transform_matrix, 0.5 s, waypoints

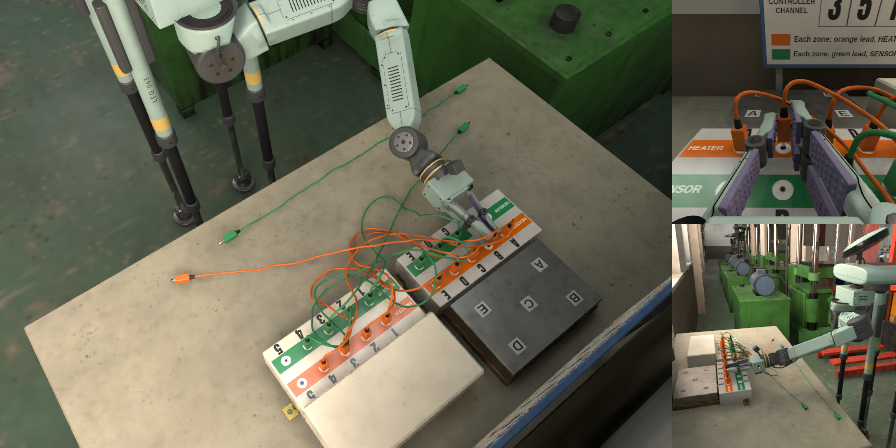R 872 224 100, 99 1 -12, 0 -100 -1, 13. Base. Camera 1114 -344 1009, -41 32 -86, 60 80 1
matrix: 0.120 0.005 0.993 0.872 -0.005 -1.000 0.005 0.224 0.993 -0.005 -0.120 0.100; gripper: 0.013
base: 0.000 0.000 0.000

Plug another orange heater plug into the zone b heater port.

matrix: 0.121 0.005 0.993 0.872 -0.004 -1.000 0.005 0.224 0.993 -0.005 -0.121 0.092; gripper: 0.000
